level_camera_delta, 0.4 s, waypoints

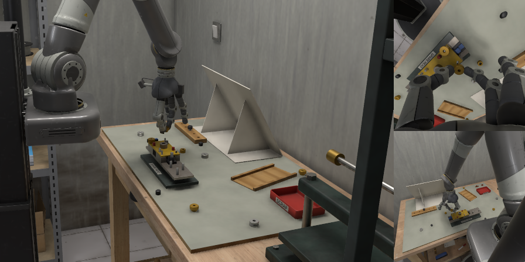R -93 569 1749, 0 100 1, 40 -1 92, 20, tips 0 -23 175, 30 95 176, 0 20 177, -30 95 176. Base. Camera 707, 1 32 95, 100 -3 0

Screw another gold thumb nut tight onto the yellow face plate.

R496519497500505500485t500507498i500500500m500488496r500500500
